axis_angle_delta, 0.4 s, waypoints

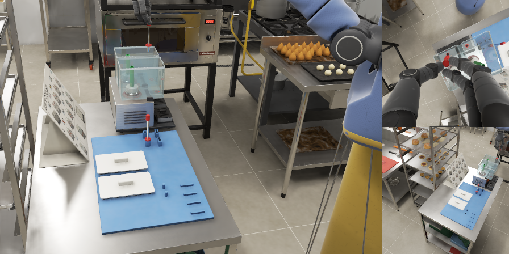R 42 -1133 452, -15 20 -97, 95 31 -8, 1, tips 0 -14 176, 15 16 178, -15 3 175. Base. Camera 1535 -42 1000, -75 -42 -51, -51 86 6

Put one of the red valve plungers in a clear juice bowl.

position: -0.9 0.9 -11.2; rotation: -0.82 0.53 0.21 0.4; gripper: 0.0; thumb: 0.0 0.6 -0.3; index: 0.0 -1.1 -0.4; middle: 0.0 0.0 0.0
